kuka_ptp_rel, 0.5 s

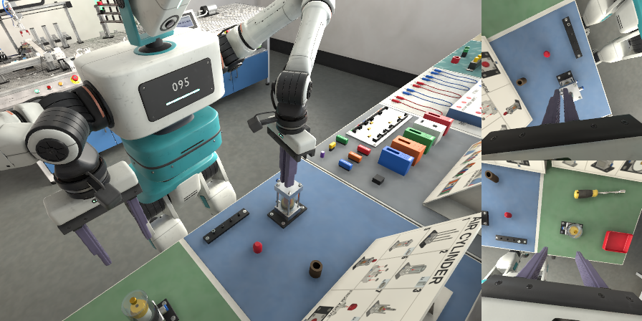R joints 139 73 -121 134 -69 92 63, 304 -288 233, 0 0 -100, -8 -100 0, 71. L joints 129 23 -128 111 -60 62 139, 398 104 178, -1 0 -100, -94 33 1, 9. Torso joints 334. Base. Camera 696 -318 684, -57 51 -65, 71 70 -7

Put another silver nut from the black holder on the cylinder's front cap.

R: PTP_REL {A1 -0.02, A2 -0.07, A3 0.00, A4 -0.02, A5 0.01, A6 -0.03, A7 0.03}
L: PTP_REL {A1 -1.70, A2 0.20, A3 -2.08, A4 0.08, A5 -1.99, A6 -2.57, A7 2.36}
L: GRIP(0.0)
